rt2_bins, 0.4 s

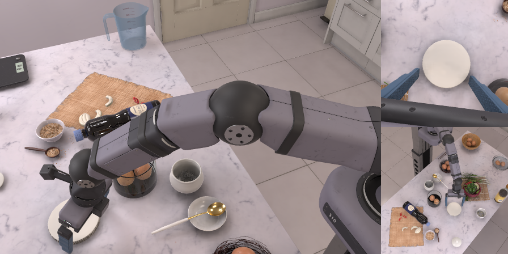R 586 -323 22, 19 -20 -96, -73 -68 0, 128. Camera 520 163 809, -27 -63 -73, -92 40 0

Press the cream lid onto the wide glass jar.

0 141 113 124 128 128 128 0
